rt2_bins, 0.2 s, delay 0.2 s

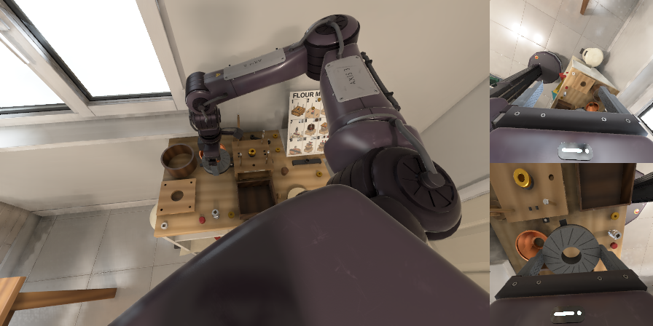R 471 -199 178, 0 0 -100, -82 57 0, 102. L 444 221 522, 0 0 -100, 98 -17 0, 110. Base. Head -39 56. Camera 113 -44 720, 43 -35 -83, -63 -78 0

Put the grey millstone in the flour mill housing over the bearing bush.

0 127 94 142 129 128 122 45 128 127 128 128 128 128 0 128 128 128 128 128
